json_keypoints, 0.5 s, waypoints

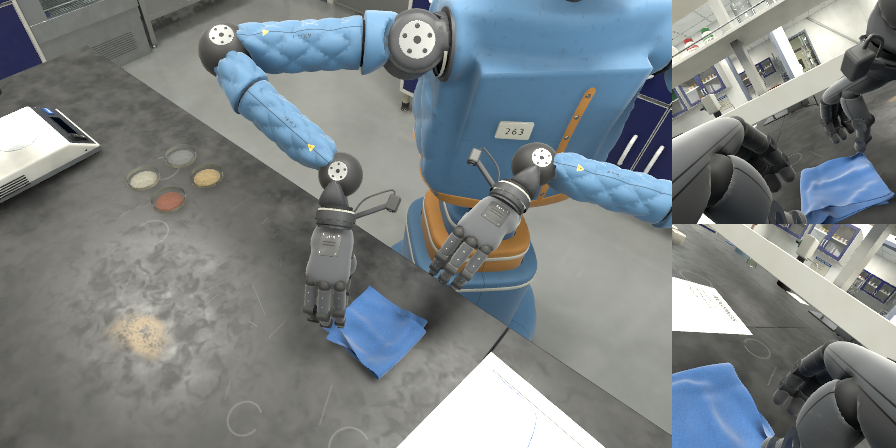R 458 -399 56, 28 3 -96, 92 -30 26, 31, tips 16 23 123, 26 70 125, 6 70 125, -15 70 121. L 414 -224 102, 24 -45 -86, -74 50 -46, 28, tips 17 -25 123, 25 -69 124, 6 -69 124, -15 -71 121. Camera 870 -415 738, -66 2 -75, 4 100 -1
{"right": {"points": [424.8, -401.7, 171.5, 435.0, -390.9, 49.7, 482.0, -406.1, 63.0], "thumb": [16.3, 22.7, 123.1], "index": [25.6, 70.3, 124.7], "middle": [5.6, 70.3, 124.6], "ring": [-14.6, 69.9, 121.0]}, "left": {"points": [385.2, -170.2, 205.9, 396.3, -211.9, 91.5, 431.5, -235.6, 113.5], "thumb": [17.0, -24.7, 123.3], "index": [25.5, -68.6, 124.4], "middle": [5.6, -69.5, 124.3], "ring": [-14.7, -70.8, 121.4]}}

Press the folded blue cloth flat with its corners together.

{"right": {"points": [426.1, -418.5, 165.8, 435.5, -396.5, 45.4, 484.3, -395.9, 60.2], "thumb": [16.4, 22.3, 123.4], "index": [25.7, 70.4, 124.5], "middle": [5.6, 70.5, 124.4], "ring": [-14.2, 69.6, 121.0]}, "left": {"points": [375.2, -251.1, 168.3, 395.6, -297.9, 56.9, 433.7, -315.8, 82.2], "thumb": [16.9, -23.1, 123.6], "index": [25.6, -69.2, 124.5], "middle": [5.6, -69.5, 124.5], "ring": [-14.8, -70.5, 121.4]}}
